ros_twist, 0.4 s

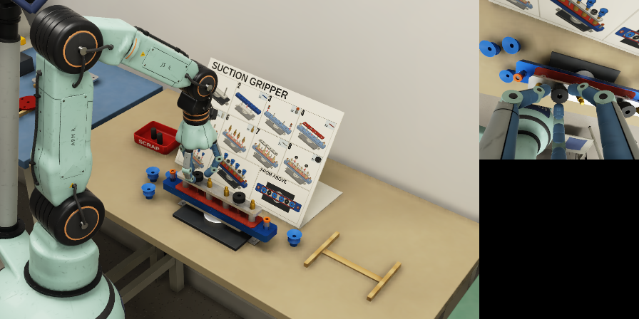R 301 28 972, 0 0 -100, 2 -100 0, 32, tips 0 -24 147, 21 12 147, -21 11 146. Base. Camera -428 -1112 1966, 49 65 -58, 81 -59 2

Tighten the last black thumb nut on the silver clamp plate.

twist: {linear: {x: 0.000, y: 0.000, z: -0.008}, angular: {x: 0.00, y: 0.00, z: 0.00}}
gripper: {position: 0.021}
thumb: {thumb_x: 0.000, thumb_y: 0.017, thumb_z: 0.000}
index: {index_x: -0.012, index_y: -0.007, index_z: 0.000}
middle: {middle_x: 0.009, middle_y: -0.005, middle_z: 0.000}
cmd_vel: {linear: {x: 0.000, y: 0.000}, angular: {z: 0.000}}
